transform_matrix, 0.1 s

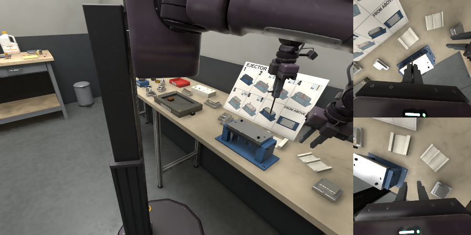R 508 -167 137, -7 31 -95, 79 -56 -24, 26. L 468 -3 245, 0 0 -100, -21 -98 0, 5. Base. Camera -7 -592 510, 13 86 -49, 99 -15 1
right matrix: 0.612 0.788 -0.069 0.508 0.763 -0.565 0.313 -0.167 0.208 -0.245 -0.947 0.137; gripper: 0.026
left matrix: 0.979 -0.205 -0.002 0.468 -0.205 -0.979 0.001 -0.003 -0.003 -0.001 -1.000 0.245; gripper: 0.005
base: 0.000 0.000 0.000

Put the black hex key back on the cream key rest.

right matrix: 0.724 0.685 -0.086 0.511 0.671 -0.669 0.319 -0.159 0.161 -0.288 -0.944 0.141
left matrix: 0.992 -0.128 -0.003 0.481 -0.128 -0.992 0.002 -0.010 -0.004 -0.002 -1.000 0.248; gripper: 0.004
